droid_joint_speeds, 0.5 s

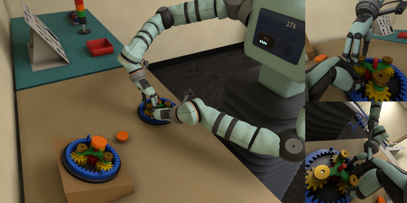R joints 58 55 -66 84 134 -75 -55, 454 -181 51, 0 0 -100, -23 97 0, 32, tips 12 16 104, 18 61 105, 3 61 105. L joints 41 12 -56 83 50 -43 68, 427 -148 17, -24 -65 -73, -93 36 -1, 0, tips 14 -30 104, 13 -48 106, 4 -36 63. Torso joints 332. Base. Camera 765 489 620, -35 -72 -60, -90 44 0

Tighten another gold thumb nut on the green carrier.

[0.23, -0.39, -0.08, -0.54, 0.43, -1.12, -0.66, 0.94, 0.002, 0.027, -0.007, -0.002, -0.017, -0.005, -0.001, -0.007, -0.001, 0.00, 0.00, 0.00, 0.00, -0.01, -0.01, 0.01, 0.93, 0.000, -0.002, 0.000, 0.000, 0.000, 0.000, 0.000, 0.000, 0.000, 0.000, 0.000, 0.000, 0.000]
